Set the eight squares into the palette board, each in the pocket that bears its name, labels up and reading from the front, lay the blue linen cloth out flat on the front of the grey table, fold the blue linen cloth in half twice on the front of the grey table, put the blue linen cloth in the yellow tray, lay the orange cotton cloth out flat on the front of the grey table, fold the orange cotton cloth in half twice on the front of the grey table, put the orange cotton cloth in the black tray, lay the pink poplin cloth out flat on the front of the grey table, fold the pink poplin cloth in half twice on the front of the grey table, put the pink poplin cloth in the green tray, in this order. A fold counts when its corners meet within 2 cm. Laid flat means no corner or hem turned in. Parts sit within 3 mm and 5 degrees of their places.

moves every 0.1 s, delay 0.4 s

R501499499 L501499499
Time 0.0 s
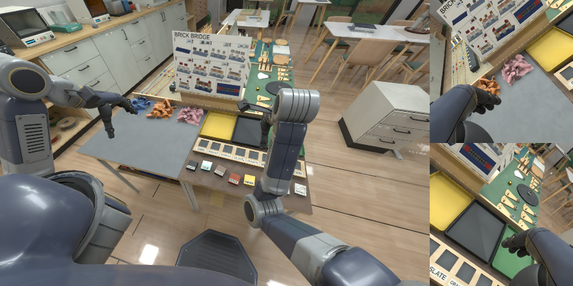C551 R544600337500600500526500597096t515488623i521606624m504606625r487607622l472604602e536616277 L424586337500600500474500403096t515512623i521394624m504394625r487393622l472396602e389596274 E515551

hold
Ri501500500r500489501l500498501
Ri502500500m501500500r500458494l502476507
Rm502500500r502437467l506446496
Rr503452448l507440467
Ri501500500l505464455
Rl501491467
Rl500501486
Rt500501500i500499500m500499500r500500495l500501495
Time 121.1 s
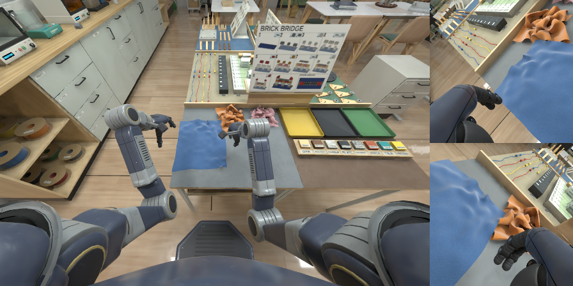C555 R523638350499600500480500598035t515522624i523572625m506572625r490540566l479539559e540629260 L446625348500600500470500405096t515512623i523394624m506394625r490460566l478461559e455625271 E500554

R498502504501501500500t500504500i500497500m500496500
R497504510500503500500
R497506518500506500500t500504500i500497500m500496500
R497508525500508500500t500503500i500497500m500496500
R496509529501509500500t500503500i500497500m500496500
R495509530501509500500t500503500i500497500m500496500
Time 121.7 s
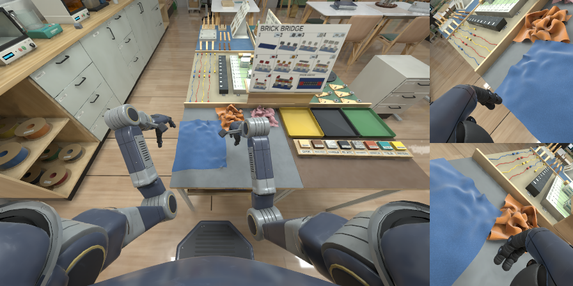C555 R523638351500600500481500598033t515523624i523571625m506571625r490540566l479539559e539628261 L446625348500600500470500405096t515512623i523394624m506394625r490460566l478461559e455625271 E500554

R494509530501509500500t500503500i500497500m500496500
R494509530501510500500t500503500i500497500m500496500
R496512528500509500500t500503500i500497500m500496500
R497516524500508500500t500503500i500497500m500496500
R498521516501505500500t499503500i500497500m500496500
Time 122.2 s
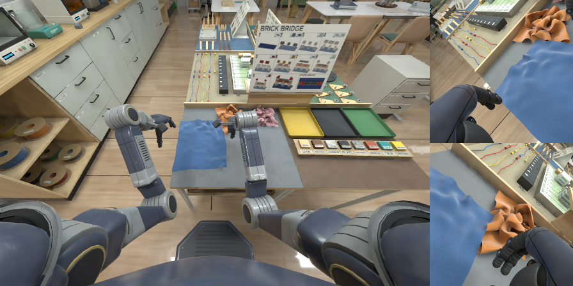C555 R521643365500600500495500600021t515529624i523566625m506564625r490540566l479539559e535624270 L446625348500600500470500405096t515512623i523394624m506394625r490460566l478461559e455625271 E500554

R498524507t499503500i500497500
R499519501t500503500i500496500
R501511499t500503500
R501505499t501500500i500501500
Rt501510497i499496499m500495498r500501498l500500499
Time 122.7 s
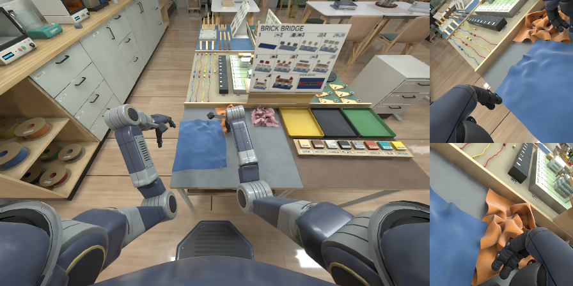C555 R519651379500600499510501599011t515533624i523561625m506557625r490540566l479539559e532619278 L446625348500600500470500405096t515512623i523394624m506394625r490460566l478461559e455626271 E500554

Rt502520492i499492497m499490495r500500497l500500497
Rt503524489i498488496m499488494r500500497
Rt502515493i499492497m500492496r500500497l501500497
R501500501t501510496i499494498m500495498r500500497
R502500503t498489505i501503502m501507504r500500502l500500502
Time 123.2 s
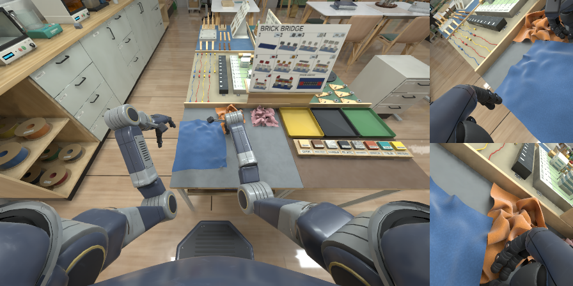C555 R518657380499600500510500599003t515538623i523557625m506555624r490540566l479539559e532619278 L446625348500600500470500405096t515512623i523394624m506394625r490460566l478461559e455626271 E500554

R502500506r500501504
R503500509l499500503
R505500511i501504501r500500502l500500502
R506500512t500499500i501504502
R506499512m500502500
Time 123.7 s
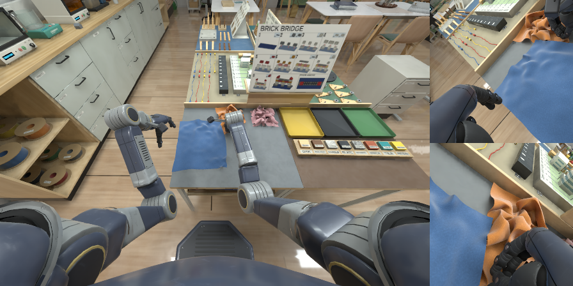C555 R519657380500600500510500599000t517546621i523553624m506550623r490540562l479539556e532619278 L446625348500600500470500405096t515512623i523394624m506394625r490460566l478461559e455626271 E500554

R506499512i501504502m500501500
R505500512
R505500512i500503500
R506501511
R506501510
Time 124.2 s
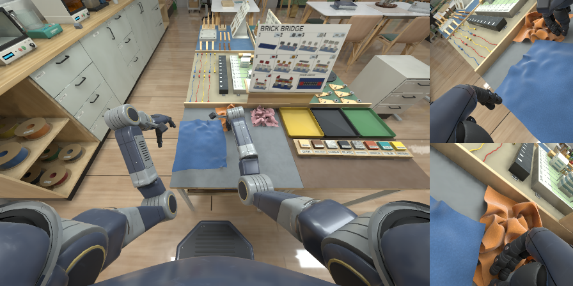C555 R521657387499600500510500599003t515538624i524555626m506556626r491540566l479539559e532615284 L446625348500600500470500405096t515512623i523394624m506394625r490460566l478461559e455625271 E500554

R505501507
R502501504i501503501
R501501501
R501501500
hold
